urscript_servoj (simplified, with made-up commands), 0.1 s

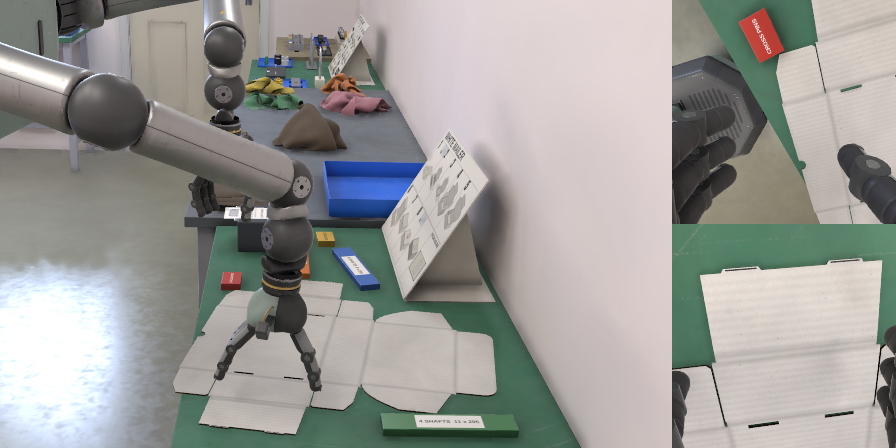R joints 83 19 -115 59 -67 11 -47, 600 -193 64, -10 -1 -99, -99 0 10, 126, tips 0 -75 145, 23 74 147, 0 74 147, -23 74 147. L joints 106 38 -119 121 -67 1 -30, 437 176 196, 0 0 -100, 94 -35 0, 69, tips 0 47 145, 23 -41 147, 0 -41 147, -23 -41 147. Torso joints 797. Base. Camera 831 -1364 758, -11 93 -35, 99 13 4
right: servoj([1.4482, 0.3245, -2.0068, 1.0354, -1.1761, 0.1980, -0.8124])
right: rq_move(0)
right: set_thumb([0.000, -0.075, 0.145])
right: set_index([0.023, 0.074, 0.147])
right: set_middle([0.000, 0.074, 0.147])
right: set_ring([-0.023, 0.074, 0.147])
left: servoj([1.8428, 0.6583, -2.0732, 2.1152, -1.1744, 0.0112, -0.5232])
left: rq_move(114)
left: set_thumb([0.000, 0.047, 0.145])
left: set_index([0.023, -0.041, 0.147])
left: set_middle([0.000, -0.041, 0.147])
left: set_ring([-0.023, -0.041, 0.147])
set_torso([0.797])
set_base([0.000, 0.000, 0.0000])

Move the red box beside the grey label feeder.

right: servoj([1.4531, 0.3271, -2.0051, 1.0416, -1.1807, 0.1980, -0.8102])
left: servoj([1.7811, 0.8084, -2.1010, 2.1219, -1.1698, -0.0717, -0.4298])
left: rq_move(136)
left: set_thumb([0.000, 0.043, 0.144])
left: set_index([0.023, -0.037, 0.146])
left: set_middle([0.000, -0.037, 0.146])
left: set_ring([-0.023, -0.037, 0.146])
set_torso([0.794])
set_base([0.000, 0.000, -0.0005])
